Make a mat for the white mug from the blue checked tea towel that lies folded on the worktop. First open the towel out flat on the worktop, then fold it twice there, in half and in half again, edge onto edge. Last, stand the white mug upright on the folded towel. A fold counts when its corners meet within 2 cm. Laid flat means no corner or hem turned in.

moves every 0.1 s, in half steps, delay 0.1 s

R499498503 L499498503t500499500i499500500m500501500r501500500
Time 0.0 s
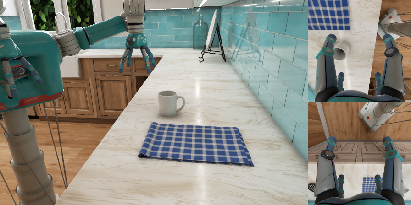C521 R399545400499600500582501558126t500427623i572500623m500572623r428500623e332502376 L483548464500600499419500442126t500573623i573500623m500427623r427500623e474506535

L501498502500498500500t500495500i495500500m500505500r505500500
L503500503500494500500i495500500
L506504504500488500500t500495500i495500500m500505500r505500500
L510508505500480500500t500496500i496500500m500504500r504500500
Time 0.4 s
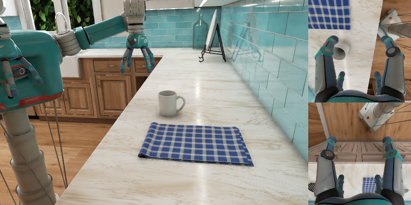C521 R399546400499600500582501558126t500427623i572500623m500572623r428500623e332502376 L484548464500600500420500440124t500569623i568500623m500432623r432500623e474506535

L517510507500472500500i496500500m500505500r505500500
L520512510500468500500t500498500i497500500
L522514509500466500500t500500501i499500500m500501500r501500500
R498496501 L522514509500464500500t500495501i490500501m500509501r509500501
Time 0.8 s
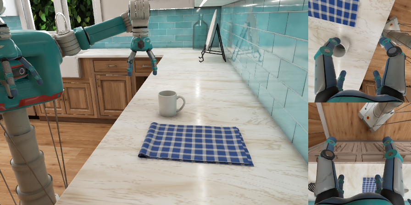C521 R399546400499600500582501558126t500427623i572500623m500572623r428500623e332502376 L488551466500600500436500423114t500564623i563500623m500437623r437500623e474507536

L520514510500466500500t500498500i499500500m500500499r500500499
L520516510499466498500t500495500i493500501m500508501r508500501
L522516509499464498500t500501499i504500499m500496499r496500499
L522514509500464500500
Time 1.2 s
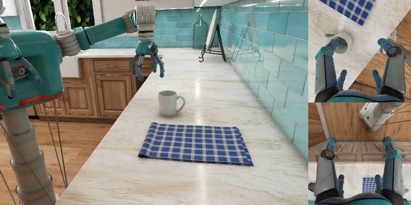C521 R399545400499600500582501558126t500427623i572500623m500572623r428500623e332502376 L493555467500600500459500409105t500560624i558500624m500442624r442500624e474508537

L520514510500466500500
L520514508500466500500
L522514509500464500500
L522514509500466500500
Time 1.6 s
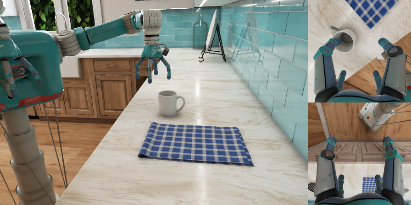C521 R399545400499600500582501558126t500427623i572500623m500572623r428500623e332502376 L498559469500600500485500401111t500562623i562500623m500438623r438500623e474509538

L520516510500466500500
L520516508500464500500
L522514507499464498500
L522514509499466498500
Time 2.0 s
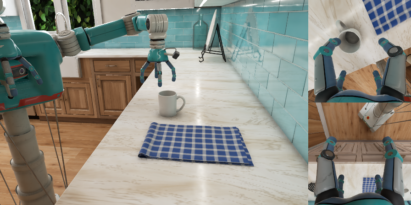C521 R399545400499600500582501558126t500427623i572500623m500572623r428500623e332502376 L503563471500600500513500401111t500562623i562500623m500438623r438500623e475511538

L522514509500466500500
L522514509500466500500
L520514510502466499500
L520514510502466499500
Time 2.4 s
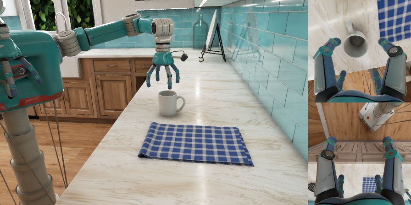C521 R399545400499600500582501558126t500427623i572500623m500572623r428500623e332502376 L508567473500600500538500408111t500562623i562500623m500438623r438500623e475512537

L518512509500472500500
L510508505500480500500e499496498
L505502502500486500500
L503500503500492500500
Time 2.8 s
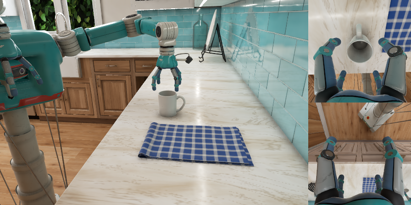C521 R399545400499600500582501558126t500427623i572500623m500572623r428500623e332502376 L512570474500600500556500417111t500562623i562500623m500438623r438500623e475512536

L503500503500496500500
hold
hold
hold
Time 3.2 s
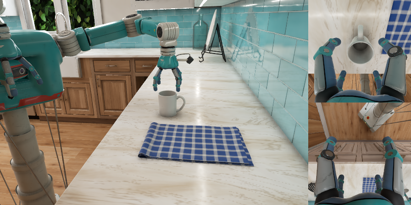C521 R399545400499600500582501558126t500427623i572500623m500572623r428500623e332502376 L512570474500600500558500419111t500562623i562500623m500438623r438500623e476512536

hold
hold
L497494503
hold
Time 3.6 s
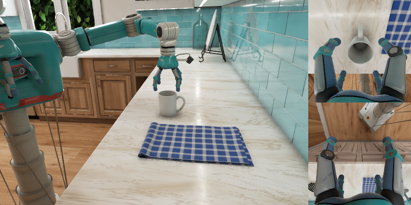C521 R399545400499600500582501558126t500427623i572500623m500572623r428500623e332502376 L512570474500600500558500418111t500562623i562500623m500438623r438500623e476512536

hold
hold
L498518501t500497500i499500500m500501500r501500500
L496538501t500493500i493500501m500508501r508500501
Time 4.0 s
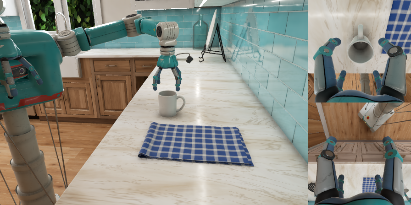C521 R399545400499600500582501558126t500427623i572500623m500572623r428500623e332502376 L512570474500600500558500418111t500562623i562500623m500438623r438500623e475512536

L496550501t500497500i497500500m500503500r503500500
L496556501t500495500i493500501m500508501r508500501
L496550501t500501500i500500499m500499500r499500500
L498538501t500498501i494500501m500506501r506500501
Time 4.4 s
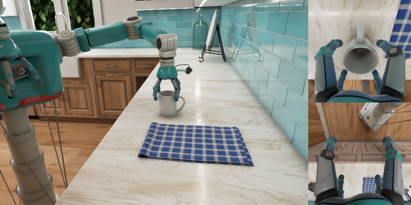C521 R399545400499600500582501558126t500427623i572500623m500572623r428500623e332502376 L511582474500600500558501418099t500557623i557500624m500444624r444500624e476515536

L498520501t500502500i502500500m500497500r497500500
hold
Li504500499m500496499r496500499
Lt500495499i497500499m500502499r502500499
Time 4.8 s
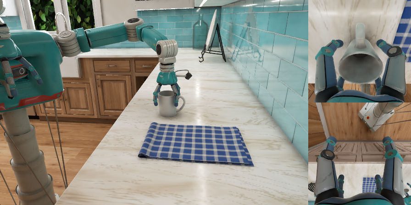C521 R399545400499600500582501558126t500427623i572500623m500572623r428500623e332502376 L511586474500600500558500418102t500558623i557500624m500442624r442500624e477517536

Lt500487500i490500500m500510500r510500500
Lt500487500i488500500m500511500r511500500
Li488500500m500512500r512500500
Li488500500m500511500r511500500
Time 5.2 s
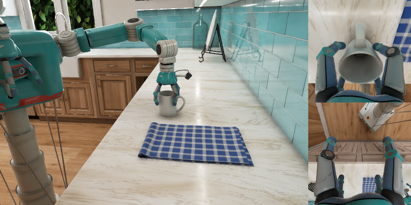C521 R399545400499600500582501558126t500427623i572500623m500572623r428500623e332502376 L511586474500600500558500418083t500547623i548500623m500451623r451500623e477517536

L499498503t500509500i488500500m500512500r512500500
Lt500505500i496500500m500503500r503500500
Lt500496500i486500498m500511498r513500498
Lt500484498i476500494m500521494r523500494
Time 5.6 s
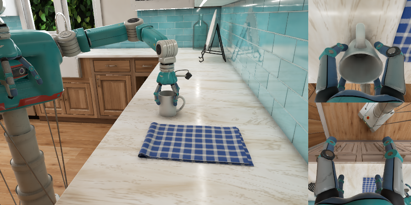C521 R399545400499600500582501558126t500427623i572500623m500572623r428500623e332502376 L511586474500600500558500418080t500551624i544500624m500458624r457500624e477517536

Lt500483498i473500493m500524493r526500493
Li473500493r526500493
hold
hold
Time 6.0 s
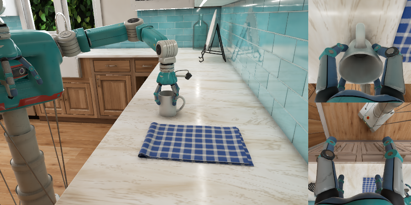C521 R399545400499600500582501558126t500427623i572500623m500572623r428500623e332502376 L511586474500600500558500418072t500545623i542500623m500460623r458500623e477517536

hold
L497470497
L492448488
L475452458497500499500
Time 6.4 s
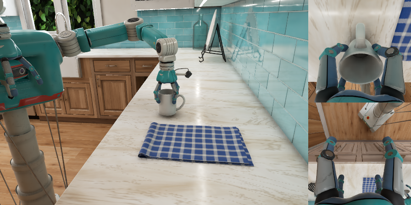C521 R399546400499600500582501558126t500427623i572500623m500572623r428500623e332502376 L511583474500600500558500418072t500545623i542500623m500460623r458500623e476517536

L457468430
L450482416
L449492412
L449494412e508508430
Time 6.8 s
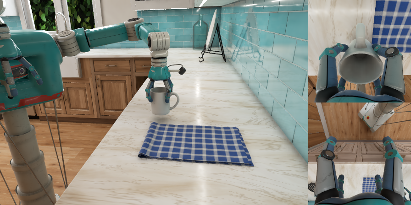C521 R399545400499600500582501558126t500427623i572500623m500572623r428500623e332502376 L502577458500600500558500418072t500545623i542500623m500460623r458500623e478516528

L447494412497500499500e504506431
L447496412e500506426
L447496412e496504419
L449494412e491508418
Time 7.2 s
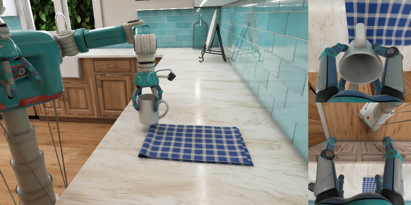C521 R399546400499600500582501558126t500427623i572500623m500572623r428500623e332502376 L491578438500600499558499418072t500545623i542500623m500460623r458500623e479518512

L449494414497500499500e487512420
L447496414e481508420
R499498503 L447494414
L447494412
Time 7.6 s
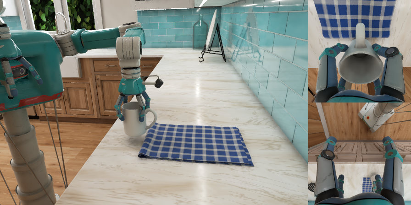C521 R399546400499600500582501558126t500427623i572500623m500572623r428500623e332502376 L480577418500600498558498418072t500545623i542500623m500460623r458500623e476520494

L447494412497500499500i473499493r525499494
L447496414i473499493r525499494
L449494414i473499493r525499494
L447494414i473498493r525498494
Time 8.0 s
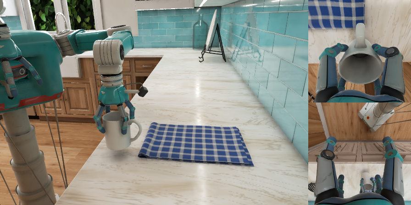C521 R399546400499600500582501558126t500427623i572500623m500572623r428500623e332502376 L468578398500600498558498419072t500545623i542500623m500460623r458500623e467522475

L449496418497500499500i473498493r525498494
L461504435i473498493r525498494
L473510458i473498493r525498494
L486518477i474498493r525498494
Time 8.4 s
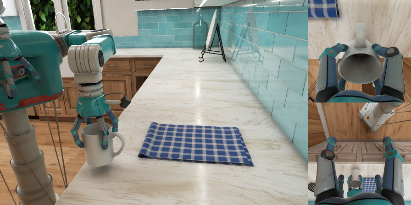C521 R399546400499600500582501558126t500427623i572500623m500572623r428500623e332502376 L459579382501600497558497419072t500545623i542500623m500460623r458500623e452524457

L492522490i474498493r525498494
L497524497499500498500i473498493r525498494
L498520501i474498493r525498493
L499510503i474498493r525498493
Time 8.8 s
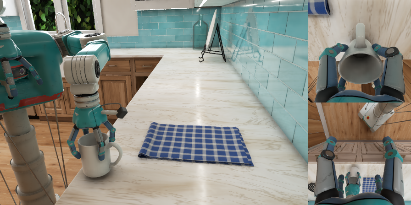C521 R399546400499600500582501558126t500427623i572500623m500572623r428500623e332502376 L457585379501600497558497419072t500545623i542500623m500460623r458500623e447527453

L499500503i474498493r525498493
Li473498493r525498494
Li473498493r525498494
L499496503t500491499i480498495m500517496r519498496
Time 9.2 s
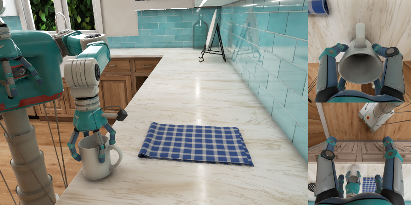C521 R399546400499600500582501558126t500427623i572500623m500572623r428500623e332502376 L457586380501600497558497419072t500545623i542500623m500460623r458500623e448528453

Lt500497500i493499499m500506499r507499499
Lt500501500i501500500m500499500r499500500
Lt500502500i502500500m500498500r498500500
Lt500503500i503500500m500497500r497500500
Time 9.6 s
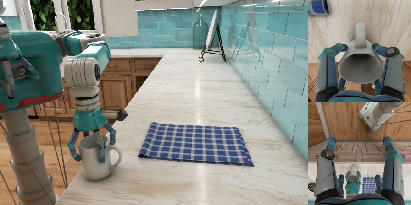C521 R399546400499600500582501558126t500427623i572500623m500572623r428500623e332502376 L457586380501600497558497419075t500547623i544500623m500459623r456500623e448528453

Lt500504500i504500500m500496500r496500500
Lt500511500i512500500m500486500r487500500
Lt500508500r489500500
Lm500490500
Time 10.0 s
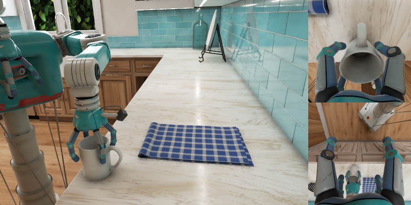C521 R399546400499600500582501558126t500427623i572500623m500572623r428500623e332502376 L457586380501600497558496419085t500552623i549500623m500454623r451500623e448528453

hold
Lm500498500
hold
hold
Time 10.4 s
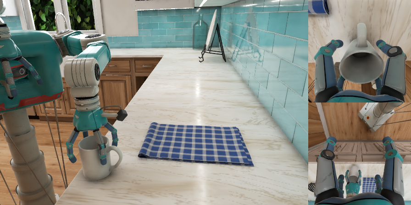C521 R399546400499600500582501558126t500427623i572500623m500572623r428500623e332502376 L457586380501600497558496419100t500557623i557500623m500444623r444500623e448528453

hold
L499474503t500503500i504500500m500496500r496500500
L501448502t500512500i512500500m500488500r488500500
L506424506t500513500i515500500m500484500r485500500
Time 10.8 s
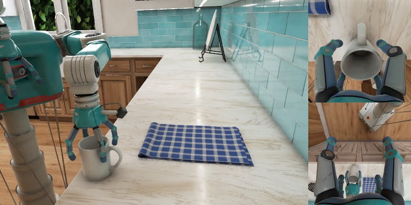C521 R399546400499600500582501558126t500427623i572500623m500572623r428500623e332502376 L457582380501600497558496419104t500559623i559500623m500442623r441500623e448527453

L518416517r488500500
L544440536503500501500t500505500
L567472553t500503500
L578492562503500501500
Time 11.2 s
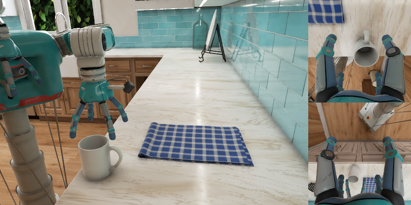C521 R399545400499600500582500558126t500427623i572500623m500572623r428500623e332502376 L465569385501600498558497419126t500572623i572500623m500427623r427500623e451519457

L579498564503500501500
L576504563503500501500
L573510566
L569520567
